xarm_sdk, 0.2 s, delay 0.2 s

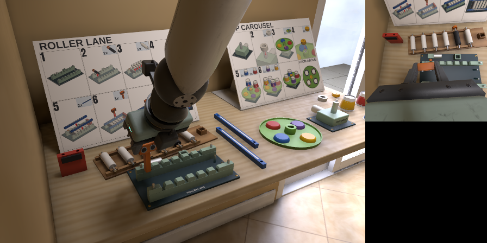R 576 217 110, 59 5 -81, 9 -100 0, 39. Base. Camera 106 378 425, 78 -41 -47, -46 -89 1
arm.set_servo_cartesian([576.1, 217.1, 110.2, -179.9, -36.2, 5.0])
arm.set_gripper_position(300)
base.move(0.0, 0.0, 0.0)

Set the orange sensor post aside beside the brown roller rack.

arm.set_servo_cartesian([581.4, 297.5, 94.9, -179.9, -36.2, 5.5])
arm.set_gripper_position(223)
base.move(0.0, -0.2, 0.0)
